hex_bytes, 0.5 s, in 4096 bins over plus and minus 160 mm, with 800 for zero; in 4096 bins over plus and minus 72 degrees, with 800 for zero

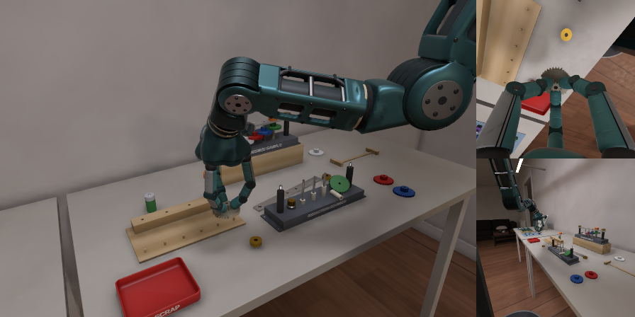R -33 317 518, 0 100 1, 49 0 -87, 10, tips 0 -13 152, 12 7 152, -11 7 152. Base. Camera 1257, -1 40 92, 100 3 0

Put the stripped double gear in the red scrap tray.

43485080B7F97F8656FFF8008008008137E87F8800800800800800800
